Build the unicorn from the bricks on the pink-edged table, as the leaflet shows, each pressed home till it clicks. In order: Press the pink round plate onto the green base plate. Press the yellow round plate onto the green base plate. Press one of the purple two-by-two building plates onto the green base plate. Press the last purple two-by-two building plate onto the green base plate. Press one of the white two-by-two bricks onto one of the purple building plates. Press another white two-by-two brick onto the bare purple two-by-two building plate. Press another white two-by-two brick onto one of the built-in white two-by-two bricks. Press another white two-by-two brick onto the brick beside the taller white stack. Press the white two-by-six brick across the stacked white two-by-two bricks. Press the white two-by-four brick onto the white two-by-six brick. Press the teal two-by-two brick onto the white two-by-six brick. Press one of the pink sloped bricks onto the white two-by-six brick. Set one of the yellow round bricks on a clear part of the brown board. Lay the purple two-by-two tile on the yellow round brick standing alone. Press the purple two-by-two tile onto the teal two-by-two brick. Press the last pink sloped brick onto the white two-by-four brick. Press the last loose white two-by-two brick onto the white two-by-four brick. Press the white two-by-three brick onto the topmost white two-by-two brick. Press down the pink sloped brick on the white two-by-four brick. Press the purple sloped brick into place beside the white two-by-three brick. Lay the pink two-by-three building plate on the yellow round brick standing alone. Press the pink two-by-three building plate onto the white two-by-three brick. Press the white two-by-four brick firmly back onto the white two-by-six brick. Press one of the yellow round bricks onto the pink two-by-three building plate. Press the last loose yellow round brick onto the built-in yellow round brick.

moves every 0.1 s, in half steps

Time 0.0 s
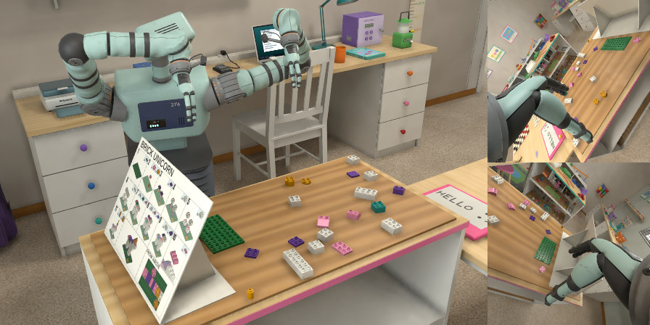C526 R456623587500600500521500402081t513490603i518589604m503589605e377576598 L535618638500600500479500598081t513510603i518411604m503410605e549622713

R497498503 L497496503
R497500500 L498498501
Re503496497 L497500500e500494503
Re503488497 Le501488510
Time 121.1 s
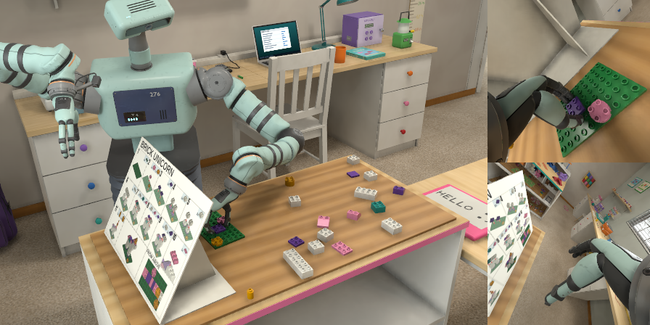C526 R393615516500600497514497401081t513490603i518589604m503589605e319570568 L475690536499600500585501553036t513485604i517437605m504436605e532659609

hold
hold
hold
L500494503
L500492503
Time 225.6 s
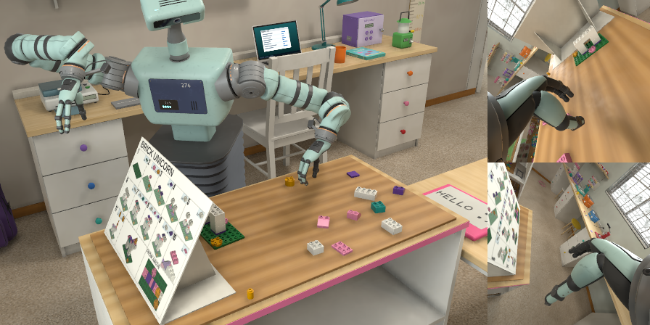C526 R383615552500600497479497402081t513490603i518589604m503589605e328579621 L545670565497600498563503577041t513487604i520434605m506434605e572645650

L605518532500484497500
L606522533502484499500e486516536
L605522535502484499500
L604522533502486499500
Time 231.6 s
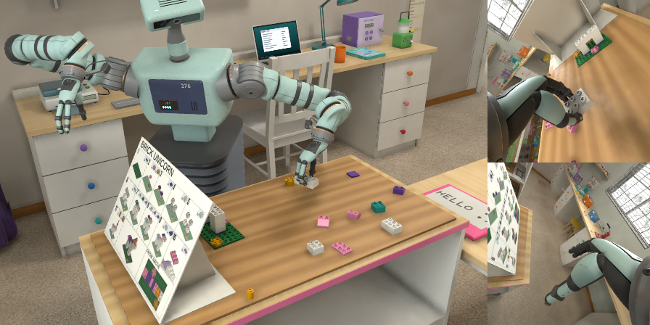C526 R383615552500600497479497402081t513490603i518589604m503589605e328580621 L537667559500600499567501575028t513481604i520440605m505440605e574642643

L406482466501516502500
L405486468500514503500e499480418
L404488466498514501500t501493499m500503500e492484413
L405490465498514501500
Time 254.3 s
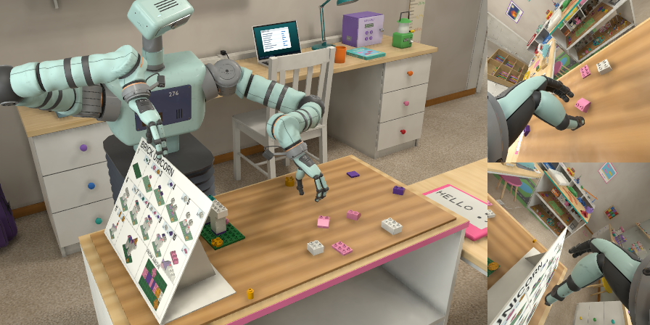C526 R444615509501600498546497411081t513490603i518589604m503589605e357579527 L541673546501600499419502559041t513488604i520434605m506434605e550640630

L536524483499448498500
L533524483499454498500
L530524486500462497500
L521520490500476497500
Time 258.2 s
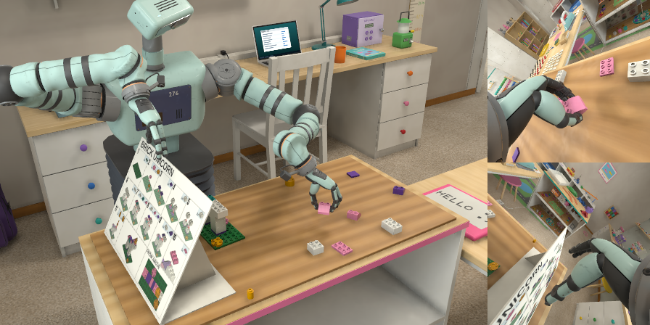C526 R444615509502600498546497411081t513490603i518589604m503589605e357579527 L550680542503600499404503526028t513481604i520440605m506440605e545644621

hold
hold
L483492504500508500500
L465486506500518500500
L447478508500532500500
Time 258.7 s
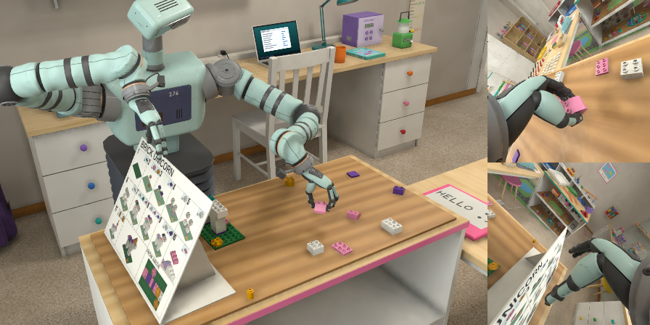C526 R444615509502600498546497411081t513490603i518589604m503589605e357579527 L546679542503600499406503533028t513481604i520440605m506440605e546644621

L431474511500546500500
L427474512502552499500
L428474511503554500500
L432476510501556502500
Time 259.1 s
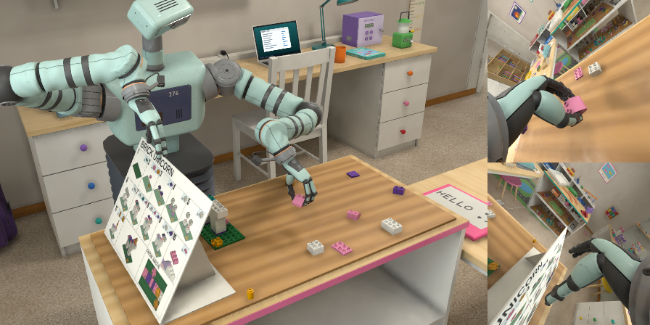C526 R444615509502600498546497411081t513490603i518589604m503589605e357579527 L531674544503600499424503565028t513481604i520440605m506440605e547643625

L435478510500556500500
L438478510500554500500
L440480509501554502500
L440482509501556502500
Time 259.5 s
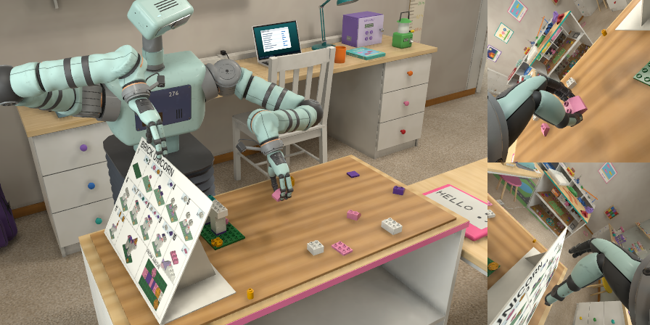C526 R444615509502600498546497411081t513490603i518589604m503589605e357579527 L518670546503600498457503590028t513481604i520440605m506440605e549643628

L441482508500556500500
L441484508500556500500
L440484509500556500500t502494499
L441486508500556500500
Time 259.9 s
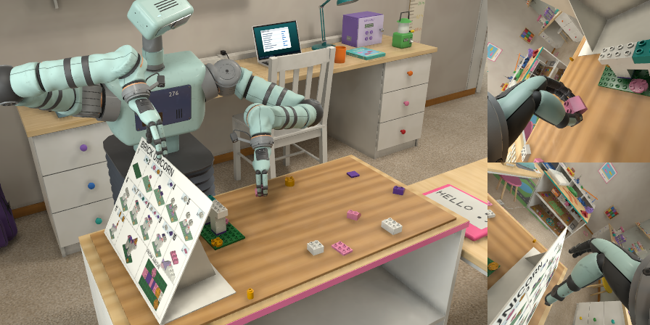C526 R444615509502600498546497411081t513490603i518589604m503589605e357579527 L505667547503600497498503600028t513481604i520440605m506440605e549642628

L438486507498556501500
L437486509500556503500
L437488509500554500500
L434490508500554500500
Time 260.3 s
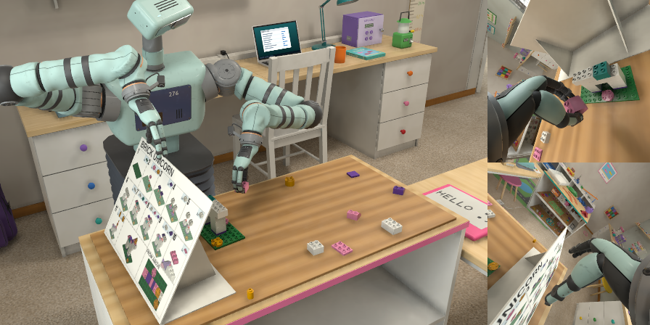C526 R444615509502600498546497411081t513490603i518589604m503589605e357579527 L491665549502600496539503592028t514481604i520440605m506440605e547643624

L431490511500556500500
L428492511500556500500e478514458
L424494509498554501500
L424498509500548503500
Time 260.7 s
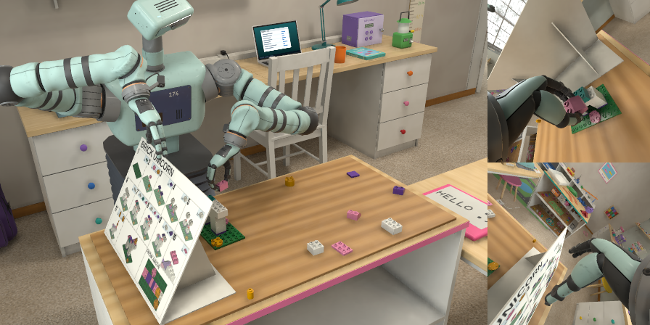C526 R444615509501600498546497411081t513490603i518589604m503589605e357579527 L475664551500600495573503568028t514481604i520440605m506440605e543645615

L431502511500538500500
L455508509500522500500t499494499m500503498
L477512506
hold
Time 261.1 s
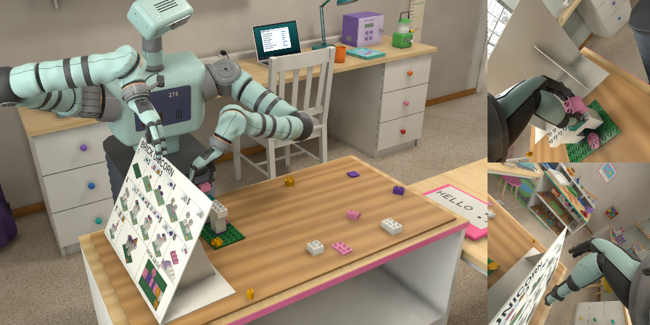C526 R443615509502600498546497411081t513490603i518589604m503589605e357579527 L465666552500600495585503553028t513481604i520440605m506440605e538647609

L498500501
hold
hold
L500498503501500502500
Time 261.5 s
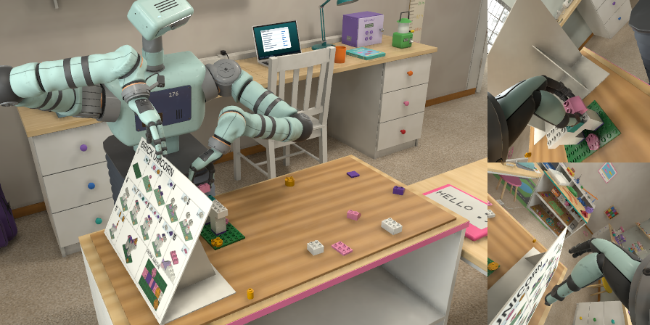C526 R444615509502600498546497411081t513490603i518589604m503589605e357579527 L465667552499600495584503553028t513481604i520441605m506440604e538647609

L500502503504500502500
L500516500
L500526500501500502500
L501522502
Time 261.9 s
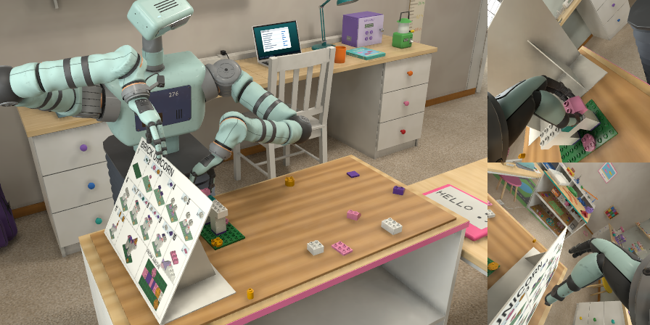C526 R444615509502600498546497411081t513490603i518589604m503589605e357579527 L465671552498600498584503553028t513481604i520441605m506440604e537650610

L501512502
L500506500
L500504500
L500504500
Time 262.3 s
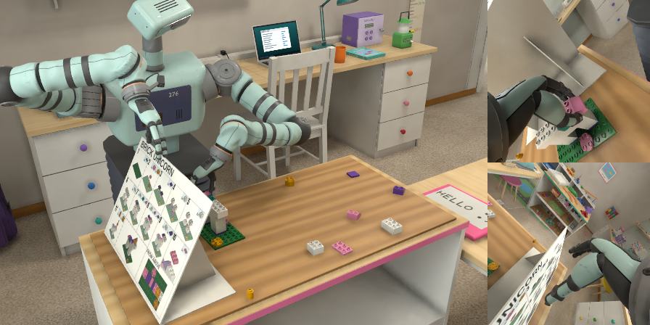C526 R444615509502600498546497411081t513490603i518589604m503589605e357579527 L465673552498600497584503553028t513481604i520441605m506440604e537651611

L500504503t501493499m499502500
hold
hold
hold
L498500501t502488497i499507498m500506498
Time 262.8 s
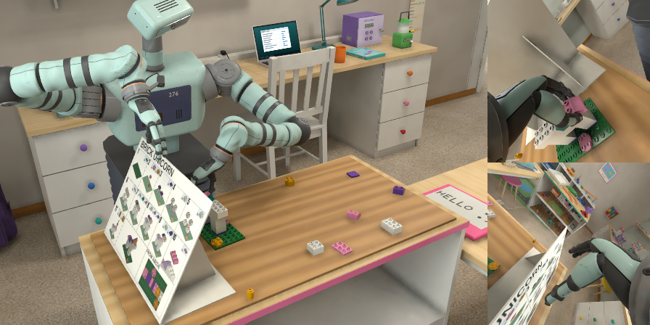C526 R444615509502600498546497411081t513490603i518589604m503589605e357579527 L465674552498600497584503553028t513481604i520440605m505440605e537652612

L498502501t503479494i498511497m500511497
L500504500t503474491i498514496m500512496
L500506500t503474491
L500508503
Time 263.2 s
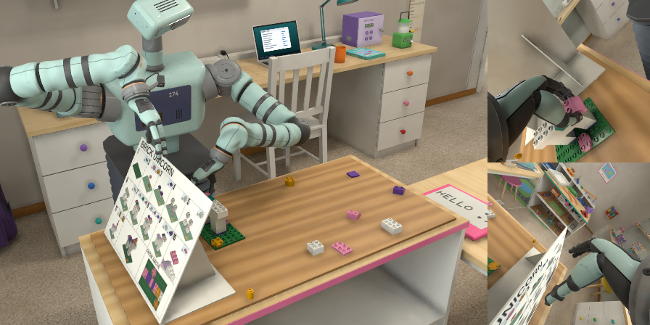C526 R444615509502600498546497411081t513490603i518589604m503589605e357579527 L465674552498600497585503553026t513480604i520441605m506441604e537652612

L500510503m499512496
hold
hold
L498502501t502480494i499510497m500509497e494510502
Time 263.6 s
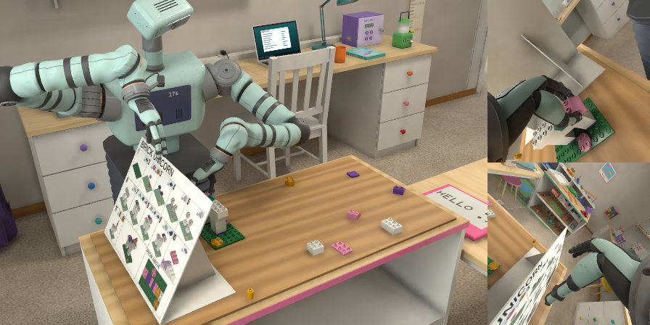C526 R444615509502600498546497411081t513490603i518589604m503589605e357579527 L465675552498600497584504553026t513479604i520441605m505441604e537652612

L500498503t501493498i500504499m500503499
L500494503t500501500i500499500m500499500
L500490503t500501500i500499500m500499500
L500482503t500501500i500498500m500498500
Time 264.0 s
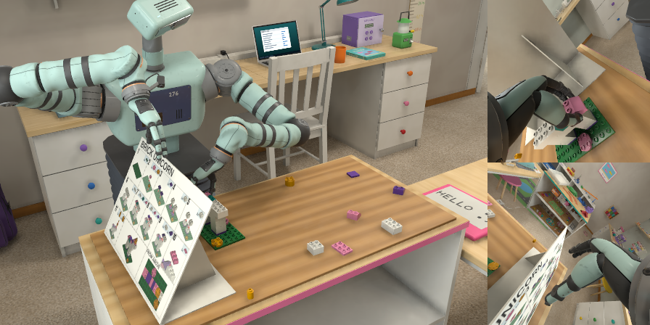C526 R444615509502600498546497411081t513490603i518589604m503589605e357579527 L465674552498600498584503553030t513482604i520440605m505439605e536652612

L501474504t500502500i500498500m500498500
L511462509t500506500i500495500m500495500
L526456515500496500500t500507500i500494500m500494500
L554464527500488500500
